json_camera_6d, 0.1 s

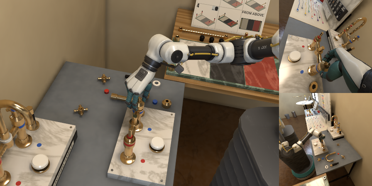R -3 37 1092, -8 72 69, -69 45 -56, 34, tips 14 21 124, 24 69 125, 6 71 125, -10 42 56, -22 42 51. Base. Camera 938, 8 -72 -69
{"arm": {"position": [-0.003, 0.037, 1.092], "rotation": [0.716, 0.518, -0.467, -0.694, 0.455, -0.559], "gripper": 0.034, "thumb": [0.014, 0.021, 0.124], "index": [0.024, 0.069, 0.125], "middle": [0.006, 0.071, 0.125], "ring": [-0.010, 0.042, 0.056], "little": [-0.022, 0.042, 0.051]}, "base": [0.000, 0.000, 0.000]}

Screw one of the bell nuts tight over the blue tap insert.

{"arm": {"position": [-0.003, 0.038, 1.093], "rotation": [0.516, 0.618, -0.594, -0.853, 0.308, -0.421], "gripper": 0.019, "thumb": [0.016, 0.039, 0.120], "index": [0.023, 0.059, 0.123], "middle": [0.006, 0.062, 0.122], "ring": [-0.011, 0.043, 0.056], "little": [-0.021, 0.041, 0.052]}, "base": [0.000, 0.000, 0.000]}
